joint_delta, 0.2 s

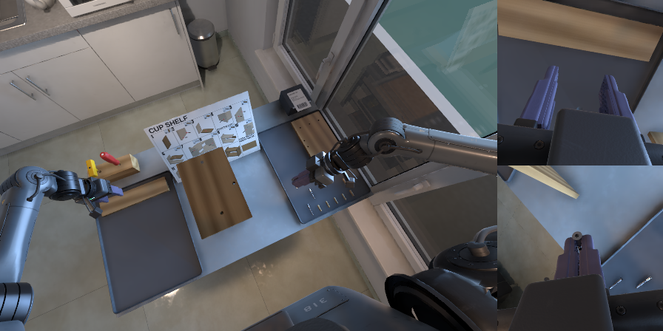R joints 13 78 -45 124 -45 1 70, 309 -242 280, 7 59 -81, 77 -55 -33, 6. L joints 53 38 -62 49 -70 -19 90, 558 384 171, 4 -6 -100, 1 -100 6, 47. Torso joints 660. Base. Camera 209 -21 965, 30 -13 -94, -40 -92 0

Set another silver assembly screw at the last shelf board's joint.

R494518512527541546459499 B500500500
